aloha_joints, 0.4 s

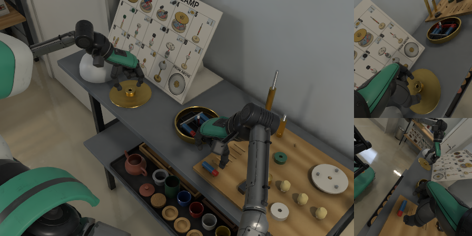R joints 72 63 -54 99 108 -78 -53, 498 -231 49, 0 0 -100, 13 99 0, 41, tips 15 8 124, 15 85 125, 6 44 74, -10 41 66, -21 39 59. L joints 64 45 -48 103 60 -72 12, 577 143 26, 0 0 -100, -85 53 0, 29, tips 15 -17 124, 15 -77 125, 6 -44 75, -10 -40 66, -21 -39 59. Torso joints 195. Base. Camera -13 -540 770, 55 45 -71, 64 -77 1
[1.112, 0.791, -0.835, 1.794, 1.045, -1.249, 0.217, 0.30, 0.015, -0.017, 0.124, 0.015, -0.077, 0.125, 0.006, -0.044, 0.075, -0.010, -0.040, 0.066, -0.021, -0.039, 0.059, 1.253, 1.108, -0.949, 1.720, 1.879, -1.359, -0.920, 0.43, 0.015, 0.008, 0.124, 0.015, 0.085, 0.125, 0.006, 0.044, 0.074, -0.010, 0.041, 0.066, -0.021, 0.039, 0.059, 0.195, 0.000, 0.000, 0.000]

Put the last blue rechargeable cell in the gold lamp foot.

[1.112, 0.791, -0.835, 1.795, 1.043, -1.249, 0.218, 0.30, 0.015, -0.017, 0.124, 0.015, -0.077, 0.125, 0.006, -0.044, 0.075, -0.010, -0.040, 0.065, -0.021, -0.040, 0.060, 1.217, 1.146, -0.946, 1.741, 1.895, -1.342, -0.945, 0.43, 0.015, 0.008, 0.125, 0.015, 0.085, 0.125, 0.006, 0.044, 0.074, -0.010, 0.041, 0.065, -0.021, 0.039, 0.060, 0.195, 0.000, 0.000, 0.000]
